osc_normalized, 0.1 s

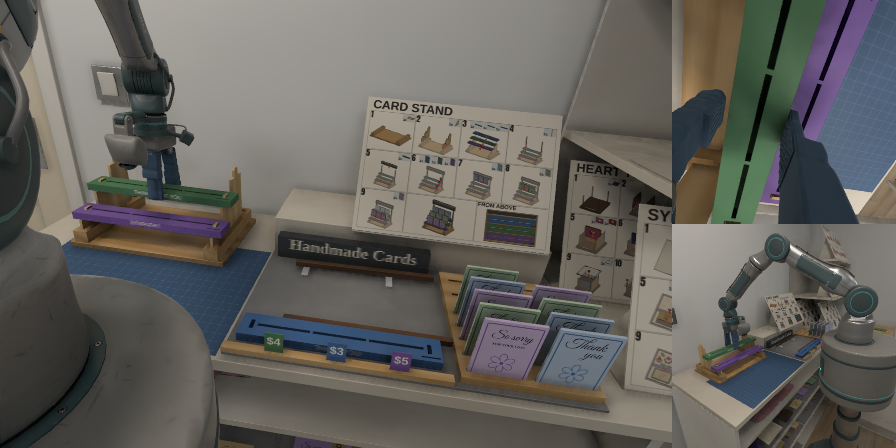R 652 -23 121, -8 3 -100, -93 37 8, 58. Base. Camera -216 -193 478, 86 -25 -45, -24 -97 8

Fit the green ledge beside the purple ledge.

[-0.004, 0.002, 0.018, 0.000, 0.000, 0.000, -0.30, 0.000, 0.000, 0.000]
